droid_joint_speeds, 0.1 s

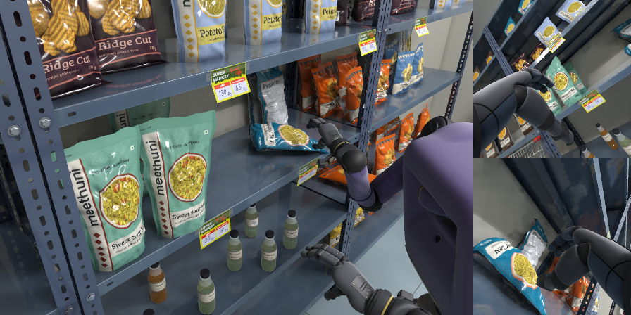R joints 40 12 -26 131 -83 -102 31, 477 -356 1026, 30 -82 -49, 15 -47 87, 50, tips 17 7 106, 26 73 106, 7 73 106. L joints 52 71 -49 121 -57 -5 132, 565 219 974, 63 -56 -53, -42 33 -85, 83, tips 17 11 104, 26 -92 107, 7 -92 107. Torso joints 217. Camera 732 795 1547, 0 -89 -46, -100 0 -1

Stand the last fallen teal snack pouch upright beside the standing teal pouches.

[-0.45, -0.13, 0.26, -0.07, -0.19, 0.27, 0.35, 0.40, 0.000, 0.000, 0.000, 0.000, 0.000, 0.000, 0.000, 0.000, 0.000, -0.01, 0.00, 0.00, 0.00, 0.00, 0.00, 0.00, 0.00, 0.000, 0.000, 0.000, 0.000, 0.000, 0.000, 0.000, 0.000, 0.000, 0.001]
